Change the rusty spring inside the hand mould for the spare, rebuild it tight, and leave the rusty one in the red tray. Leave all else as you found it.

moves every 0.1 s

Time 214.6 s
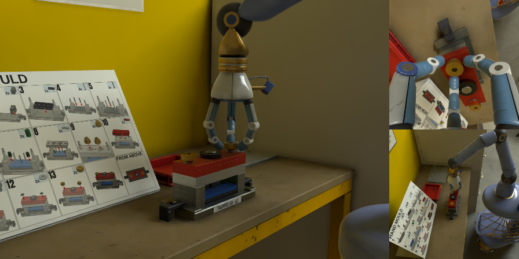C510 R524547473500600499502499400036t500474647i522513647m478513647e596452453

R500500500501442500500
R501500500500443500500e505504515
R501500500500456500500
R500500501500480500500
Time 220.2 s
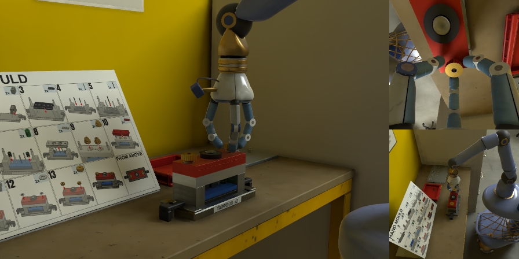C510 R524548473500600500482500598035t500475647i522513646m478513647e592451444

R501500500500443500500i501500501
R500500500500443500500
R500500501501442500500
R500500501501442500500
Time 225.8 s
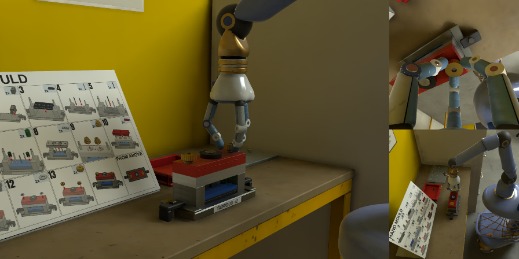C510 R524548473500600500598500478024t500480646i517509646m483510646e590451440

Rt500507497i490496496m509494496
hold
hold
R500500500500497500500t500504499i495497498m505497498
R500500500500490500500t500501500i500499500m501500500
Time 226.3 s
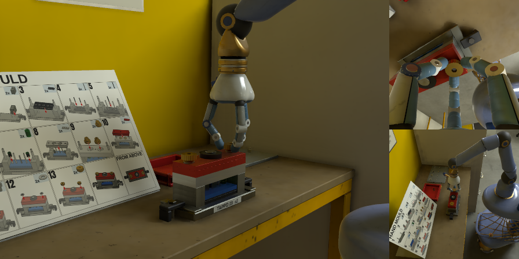C510 R524548473500600500598500482025t500480647i518510647m482510647e590451440

R501499500500472500500t500499500i501500500m499500500
R501500500500453500500t500498500i502500500m499501500
R500500500501444500500t500498500i502501500m498501500
R500500500501442500500t500498500i502501500m498502500
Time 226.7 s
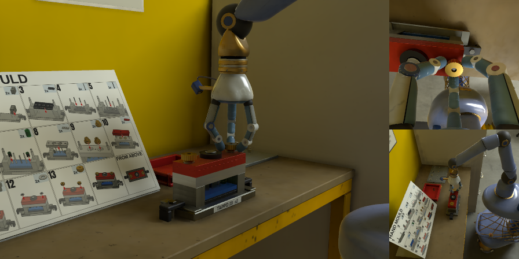C510 R524548473500600500586500551030t500477647i520511647m480511647e591451441

R500500500500443500500t500498499i503502499m498502499
R500500500500442500500
R500500500500442500500t500498500m499501500
R500499500500443500500
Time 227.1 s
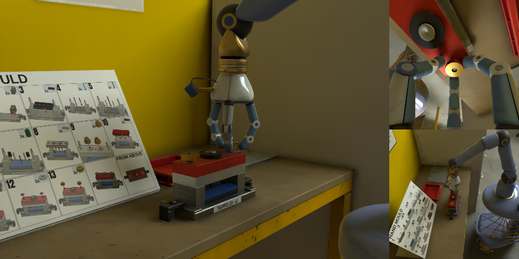C510 R524548473500600500516500599035t500475646i522513646m478513646e592451443

R500499500500443500500
R500500500500442500500
R500500500501442500500
R500500501501442500500
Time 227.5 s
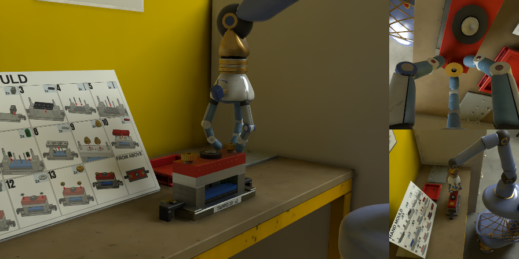C510 R524548473500600500433500575036t500474647i523513646m478513647e593451444

R500500500500443499500
R500500500500443499500
R500500500500442500500
R501500500500442500500e504501509
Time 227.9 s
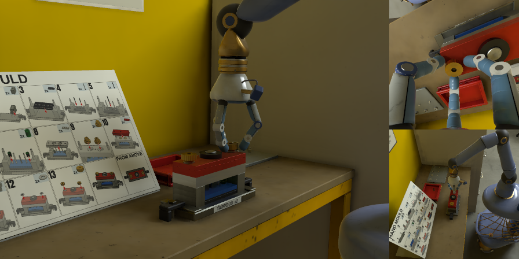C510 R524548472500600499400500496036t500474647i523513646m478513647e593451447

R500500500501443500500
R500500501501442500500
R500500500500442499500
R500500500500442499500
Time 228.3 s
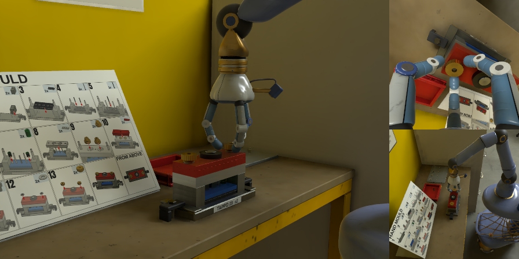C510 R524548473501600500440500420036t500474647i523513646m478513647e595452450

R500500500500443500500
R500499500500442500500
R500499500501442500500
R500500500500443500500
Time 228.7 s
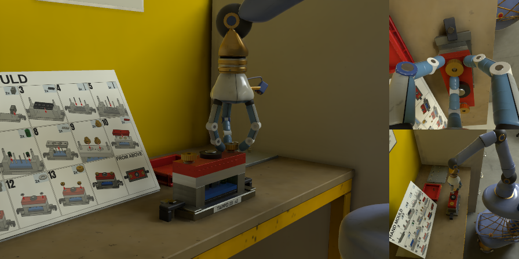C510 R524548473500600500524500403036t500474647i523513646m478513647e596452454

R500500500500443500500
R500500501500447500500e506504514
R501500500500467500500
R500500500500489500500
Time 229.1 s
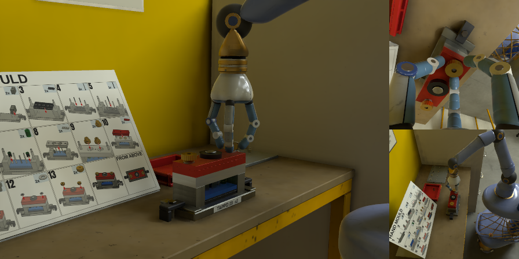C510 R524548473501600499576499435036t500474647i523513646m478513647e598454459

hold
hold
R500500500500502500500t500503500i498499500m502498500
R500500500500504500500t500505500i496498500m504497500
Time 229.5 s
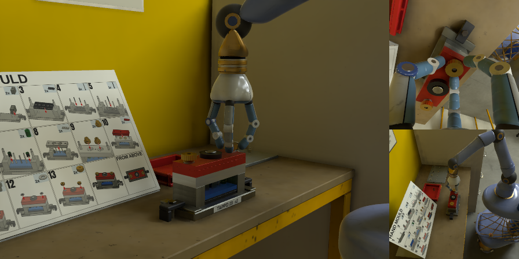C510 R524548473501600500575499434033t500476647i522512646m479512647e598454459

R500500500500507500500t500505500m504497500
R500499500500510501500t500505500i496498500m505498500
R501499500500518500500t500501500i496498500m501500500
R501500500500529500500t500510495i487493494m513492493
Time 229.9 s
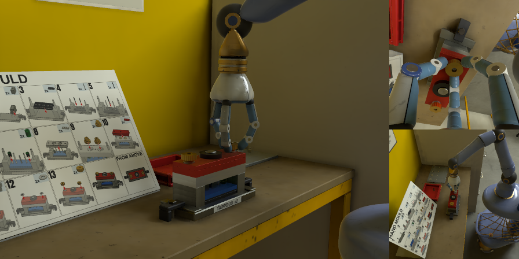C510 R524548473500600500558499418027t500479647i519510647m482511647e597453457

R500500500500539500500t500521488i475486484m526484482
R500500500500546500500t500529482i467482474m534479472
R500499500500549500500t500527484m533479474
R500499500500550500500i468483476m531479475
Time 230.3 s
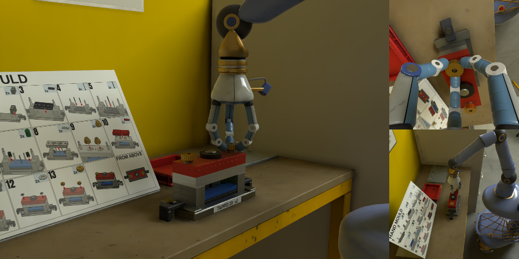C510 R524548473500600500491500400022t500481645i518509645m484511645e596452453

R500499500500550500500i467484476m531478475
R500498500499550501500
R500498500500550501500
R500499500500549500500
